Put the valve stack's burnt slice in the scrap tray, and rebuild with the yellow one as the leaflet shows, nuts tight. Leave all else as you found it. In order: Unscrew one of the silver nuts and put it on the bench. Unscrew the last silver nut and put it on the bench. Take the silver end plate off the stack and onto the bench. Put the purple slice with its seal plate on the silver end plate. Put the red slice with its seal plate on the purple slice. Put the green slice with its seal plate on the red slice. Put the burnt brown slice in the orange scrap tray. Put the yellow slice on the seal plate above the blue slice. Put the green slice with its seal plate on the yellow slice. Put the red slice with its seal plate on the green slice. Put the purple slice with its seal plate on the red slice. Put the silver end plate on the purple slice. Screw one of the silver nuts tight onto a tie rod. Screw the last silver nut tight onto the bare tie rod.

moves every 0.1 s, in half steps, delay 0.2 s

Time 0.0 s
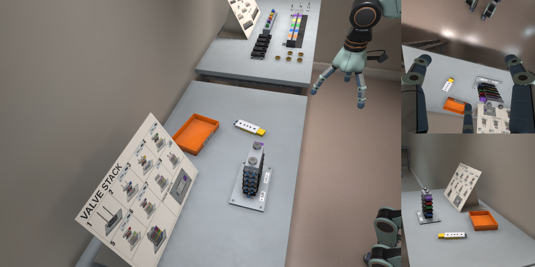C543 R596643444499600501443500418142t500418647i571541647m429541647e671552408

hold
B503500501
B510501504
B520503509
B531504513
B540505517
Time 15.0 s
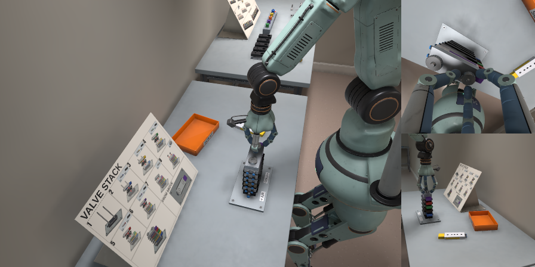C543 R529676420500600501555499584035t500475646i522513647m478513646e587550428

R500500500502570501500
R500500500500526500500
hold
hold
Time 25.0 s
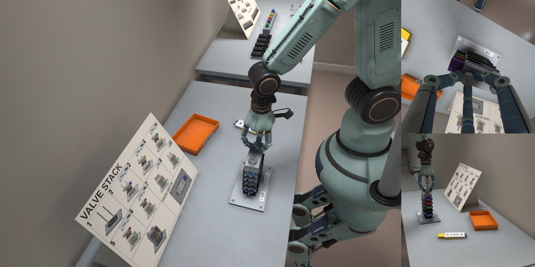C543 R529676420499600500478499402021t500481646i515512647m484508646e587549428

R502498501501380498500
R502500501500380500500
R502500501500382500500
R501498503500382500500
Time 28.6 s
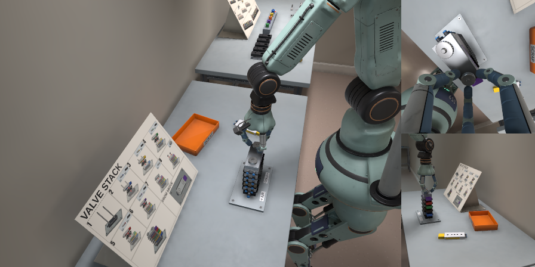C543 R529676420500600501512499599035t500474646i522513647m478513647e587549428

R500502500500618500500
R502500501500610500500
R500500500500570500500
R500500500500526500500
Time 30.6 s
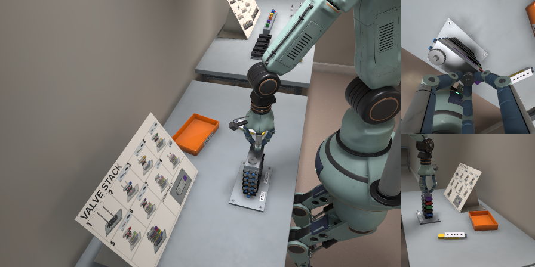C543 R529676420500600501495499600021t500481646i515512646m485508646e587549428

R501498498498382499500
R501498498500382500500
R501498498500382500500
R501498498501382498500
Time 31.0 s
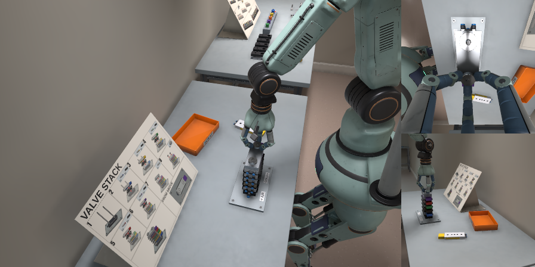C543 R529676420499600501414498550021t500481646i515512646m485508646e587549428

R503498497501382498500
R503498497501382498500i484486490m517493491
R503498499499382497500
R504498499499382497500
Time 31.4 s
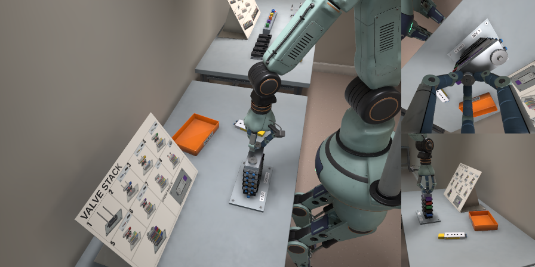C543 R529676420498600501403499476021t500481646i515512646m484508646e587549428

R504500499500382500500
R504500499500380500500
R504498499501380498500
R504498501501382498500
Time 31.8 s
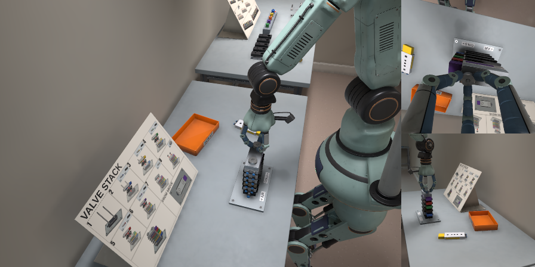C543 R529676420498600500456499410021t500481646i515512646m484508646e587549428

R504500501500382500500
R504498501500384500500
R504498501501382498500
R501500503501380498500
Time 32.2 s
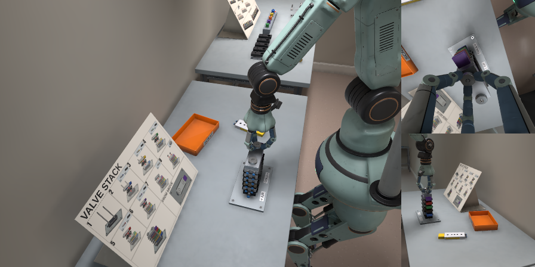C543 R529676420499600500542500409021t500480646i515511646m484508646e587549428

R501498503500382500500
R501498503500390500500
R501500503500430500500
hold
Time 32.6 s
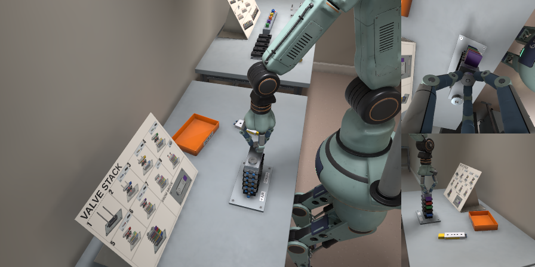C543 R529676420500600500597500474021t500480646i515511646m485508646e587549428

R499498502500496500500
hold
hold
R499500502500512500500t500510496i487489492m513495493
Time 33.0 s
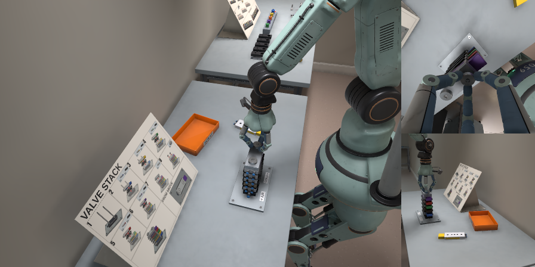C543 R529676420500600500600500495021t500480646i515511646m485508646e587549428

R499500502500530500500t500503499i496496498m505498498
R499498502500566500500t500499500i501501500m499500500
R499500502500600500500t500497500i502502500m497501500
R501500503500616500500t500496500i503503500m496501500
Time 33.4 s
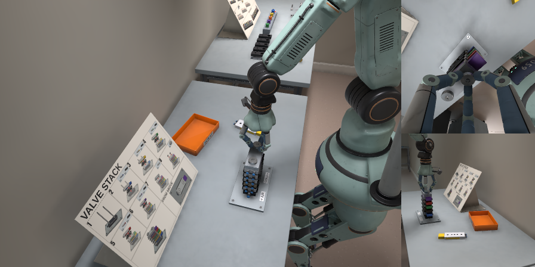C543 R529676420500600500596500471024t500479646i517511647m484510647e587549428

R502500501500620500500
R500500500500620500500t500499500
R500500500500620500500i502501500m498501500
R500500500500618500500i502500500m498502500
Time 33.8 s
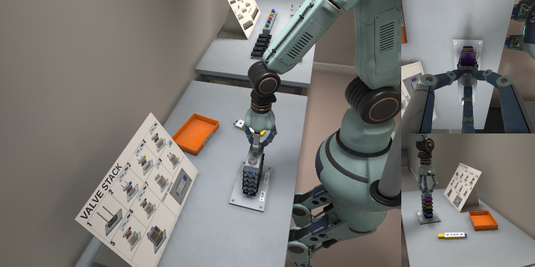C543 R529676420499600499539500408031t500476646i519514647m480511647e588549428

R500500500500618500500
R500500500500620500500t500499500i501499500
R500500500500618500500i501499500
R500500500500618500500
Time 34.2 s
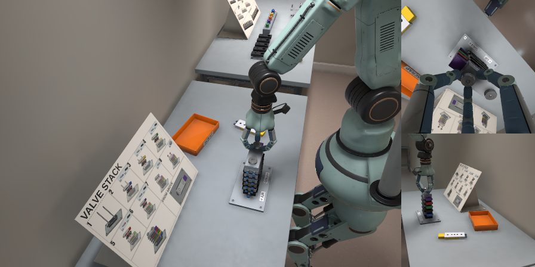C543 R529676420499600500452499412034t500476646i521514647m478512647e588549428

R500500500500620500500
R500500500500616500500
R500500500500616500500
R500500500500618500500
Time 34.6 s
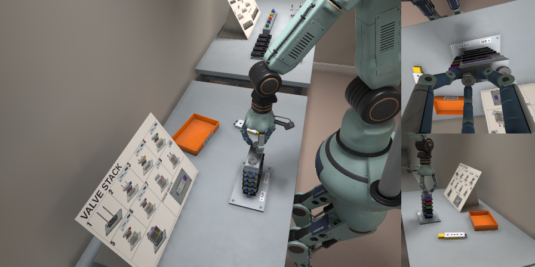C543 R529676420498600500404499471034t500475646i522513647m478512647e588549428

R500500500500620500500
R500500500500618500500
R500500500500618500500
R500500500500618500500
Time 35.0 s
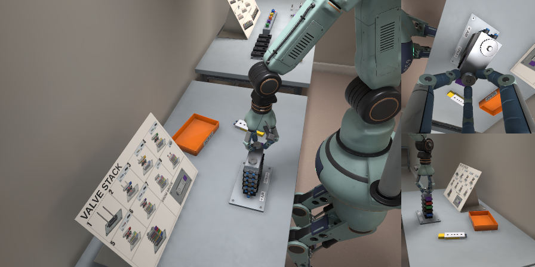C543 R529676420499600501417499556034t500475646i522513647m478512647e587549428

R500500500502618501500
R500500500502620501500
R500500500500618500500
R500500500499618502500
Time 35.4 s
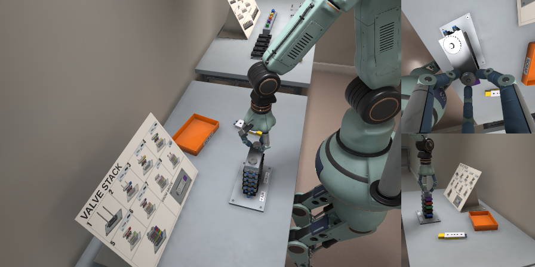C543 R529676420500600501490499600034t500475646i522513647m478512647e587549428

R500500500502618501500
R500500500502620501500
R500502500500610500500
R500500500500570500500
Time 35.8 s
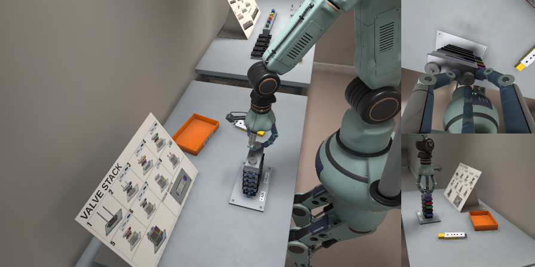C543 R529676420500600501571499570034t500475646i522513647m478512647e587549428

hold
hold
hold
R500500500500498500500t500504501i496497500m505497500
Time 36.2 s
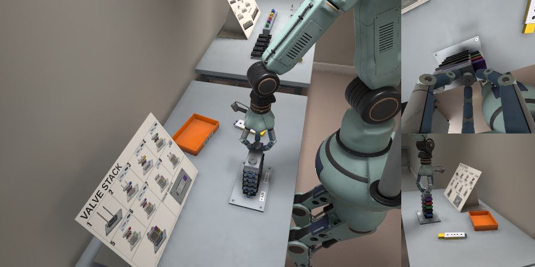C543 R529676420500600500594499535034t500475646i522513647m478512647e587549428

R500500500500496500500
R500500500500490500500t500505500i496497500
R500500500500486500500t500506500i495498500m505497500
R500500500500476500500t500501500i495498500m501500500
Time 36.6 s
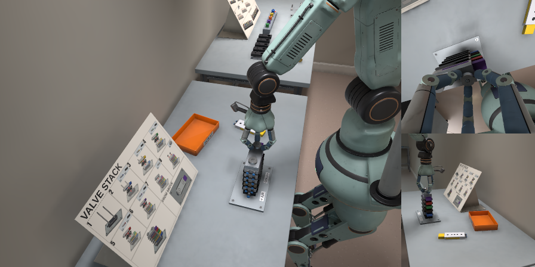C543 R529676420500600500592499539026t500479647i518510647m482510647e587549428

R500500500500462500500t500504498i496497498m505498498
R503502499500438500500t500509495i490493494m512494493
R501502498500416500500t500513494i486490491m517491491
R500500500500402500500t500511495i487492493m514493493
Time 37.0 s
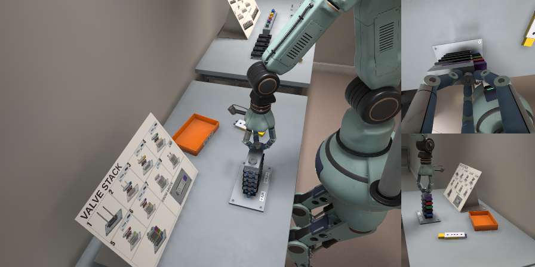C543 R529676420500600501576499565023t500480647i517510647m483509647e587549428

R500498500498392499500t500512495i486491492m515492492
R500498500498388499500t500513494i484490491m517491491
R500500500500388500500i483489490m517490490
R501498498500384500500
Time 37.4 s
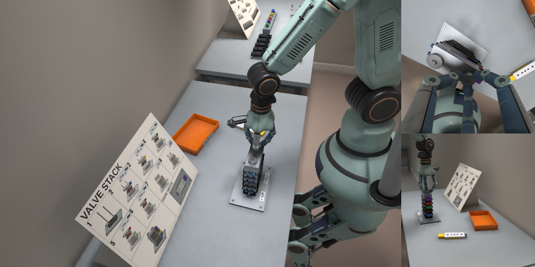C543 R529676420500600501509499600022t500481646i516510646m484509646e587549428

R503498499500386500500t500513494
R502500501500386500500
R502498501501386498500
R503498499501386498500
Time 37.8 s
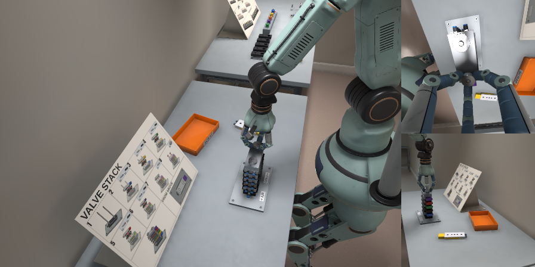C543 R529676420499600501431498573022t500481646i516510646m484509646e588549428

R503500499499386497500
R502498501498386499500
R502498501500386500500
R503500499500386500500
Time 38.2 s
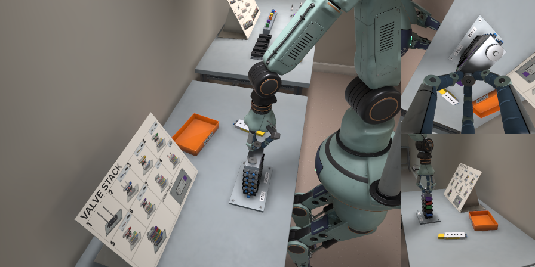C543 R529676420499600500400499496022t500481646i516510646m483509646e588549428

R503500499501388498500
R502498501501386498500m519491490
R500498500500386500500
R502498501500386500500
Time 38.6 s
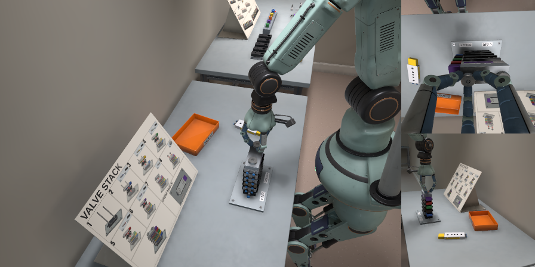C543 R529676420499600500437499422022t500481646i516510646m483509646e588549428

R502498501501388498500
R500498500501388498500
R500498500500384500500
R502498501498386499500
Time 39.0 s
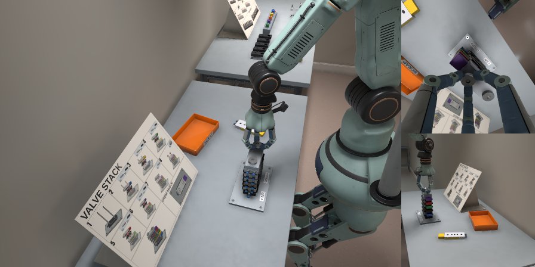C543 R529675420499600500516500401022t500481646i516509646m484510646e588549428

R502498501500396500500
R500498500500434500500
R500498500500476500500
R500500500500496500500t500511495i486492492m515491492
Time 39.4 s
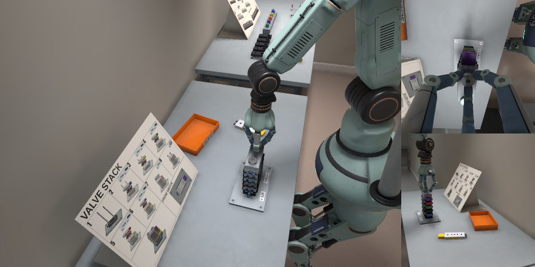C543 R529675420500600500577500437022t500481646i516509646m484510646e588549428

Rt500509496i488493494m512493494
R500498500
R500488500
R500474500i488493494
R498456499500502500500
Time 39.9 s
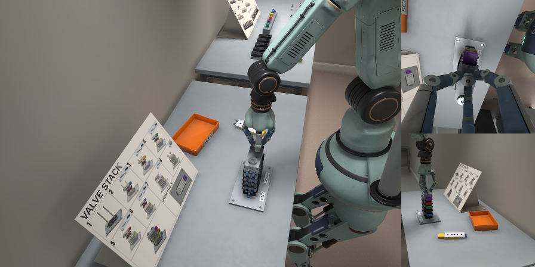C543 R529674420500600500578500437022t500481646i517509646m484509646e589549428

R495444496500506500500
R483452488500522500500
R471476481501538498500t500510496i487493493m513492493
R453506471501556498500t500509496i488493494m512493494
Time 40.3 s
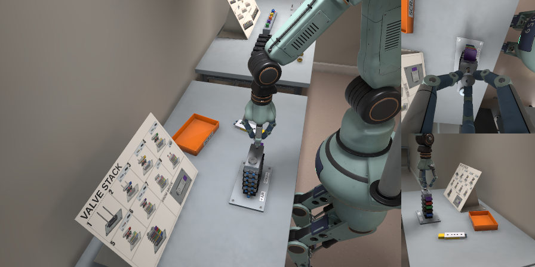C543 R528665419499600500575500434022t500481646i517509646m484509646e595548429

R441530462500572500500t500511496i486492493m514492493
R433544455500584500500t500510495i487493493m514493493
R431548454500588500500t500511495i485492492m515492492
R431550454501590503500t500513494i484491491m517491491
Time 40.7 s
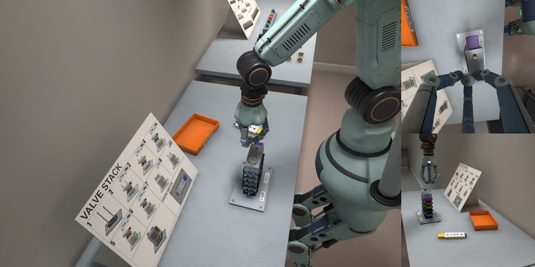C543 R518667413500600500538500407022t500481646i516509646m484509646e581551426

R430552454501590503500i483490490m518490490
R430558454499590502500t500513494
R433566457499586502500
R443578463499574502500
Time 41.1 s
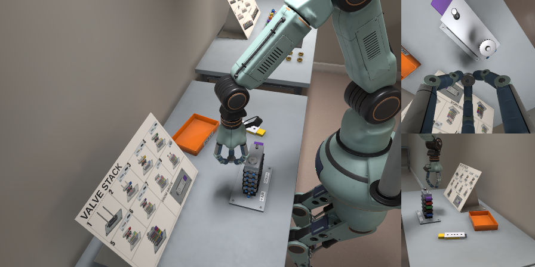C543 R502678403500600501472501404022t500481646i516509646m484509646e563561419

R454586469499562502500
R466594477499546502500
R478596486499530502500
R487586493499516502500
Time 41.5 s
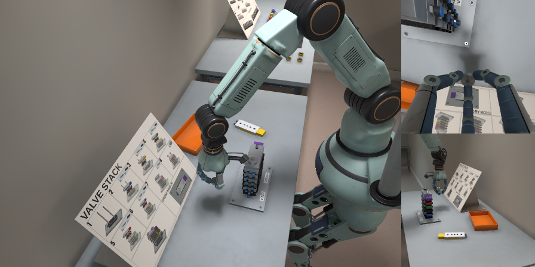C543 R490695395501600500428501431022t500481646i516509646m484509646e547574413

R494572498
R499552502
R501538503499500502500
R500524500t500511495i485493492m515492492
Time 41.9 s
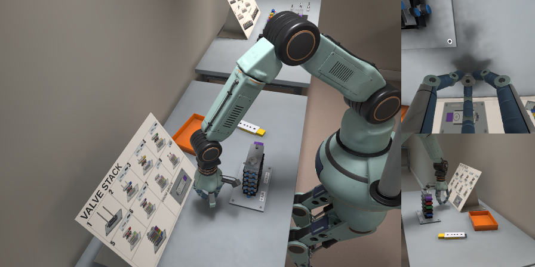C543 R488713394500600500421500439022t500481646i516509646m484509646e539584411

R502516501t500509496i488494494m512493494
hold
Rt500510496i487493493m513493494
R500504500t500511495i485492492m515491492
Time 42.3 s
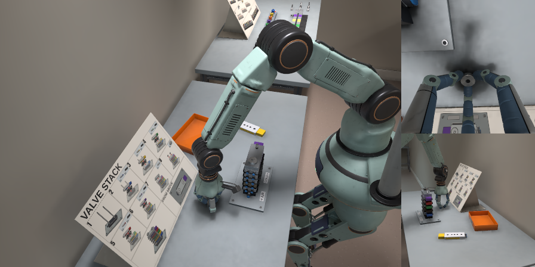C543 R488717394500600500421500439022t500481646i516510646m484509646e537586410

Rt500513494i483491491m516490491
R500500500i483490490m517490490
Rm517490491
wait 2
Rt500511495i485492492m515492492
Rt500505498i494497497m506496497
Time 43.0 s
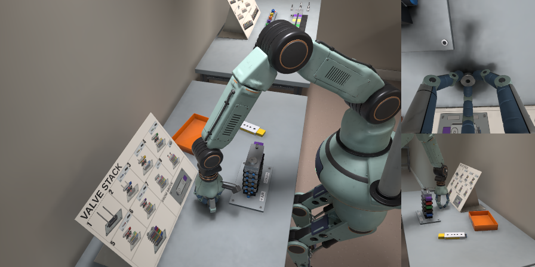C543 R488717394500600500421500439022t500481646i516509646m484509646e537586410

Rt500499500i501500500m499500500
Rt500497500i502501500m498501500
Rt500495500i504502500m496502500
Rt500494500i505503500m494504500
Rt500495500i505503500m493504500
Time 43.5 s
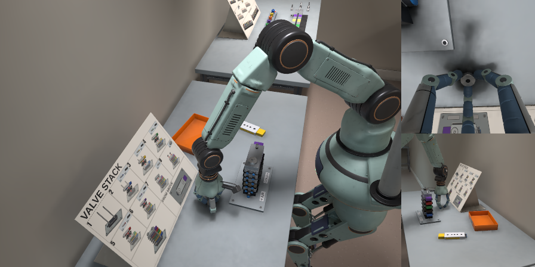C543 R488717394500600500421500439028t500478646i519510646m482510646e537586410

Rm496503500
hold
hold
R500486500t500501500i499500500m501499500
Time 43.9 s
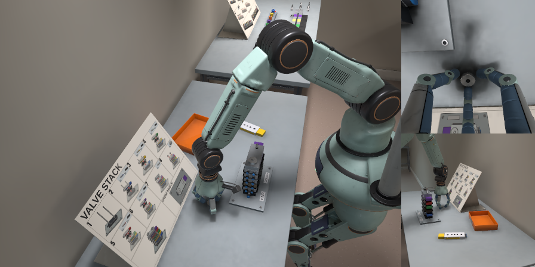C543 R488717394500600500421500439038t500473646i523513646m476514646e537586410

R503468499t500504499i495498499m504497499
R503442499501504498500t500509497i489494496m511494496
R504420499501512498500t500499500i501500500m499501500
R509406503500528500500t500497502i503502502m497502502
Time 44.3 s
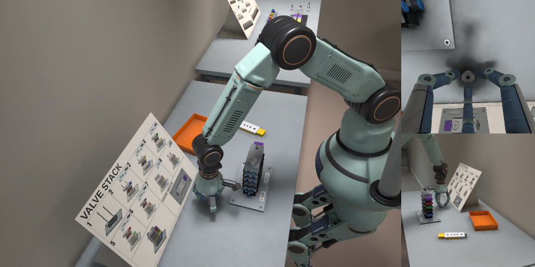C543 R488710394500600500420500440029t500477645i519511645m480511645e541581411

R517404506500546500500t500496502
R525412507500566500500
R529426508501580498500
R533442510501588498500
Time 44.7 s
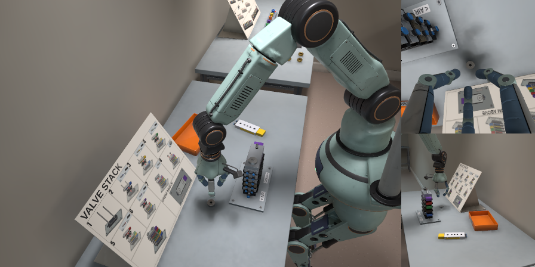C543 R493689395499600500403499477036t500474647i522513647m478513647e552569415

R533458510503588499500
R535466510503590499500
R533470510500590500500
R533470510500590500500
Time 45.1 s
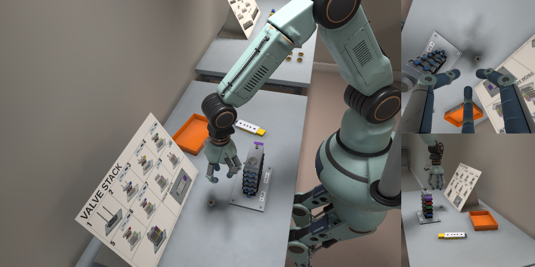C543 R499680397500600501406500534036t500474647i522513647m477513647e561562417

R533472510500588500500
R533472510500588500500
R533470510501590498500
R533470510503588499500
